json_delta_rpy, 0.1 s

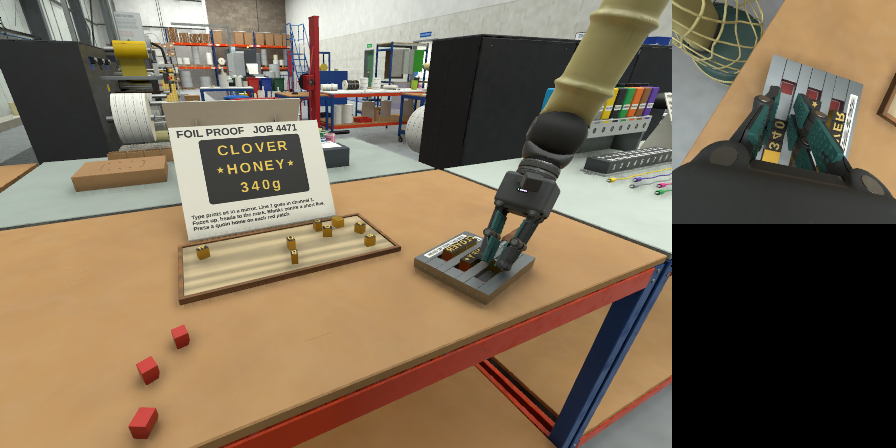R 440 -421 913, -1 50 -86, 100 3 0, 20. Base. Camera 225 105 1210, 72 -55 -43, -61 -80 0

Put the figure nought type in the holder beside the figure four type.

{"arm": {"position": {"x": 0.2, "y": -0.5, "z": -0.1}, "grip": 0.31}}
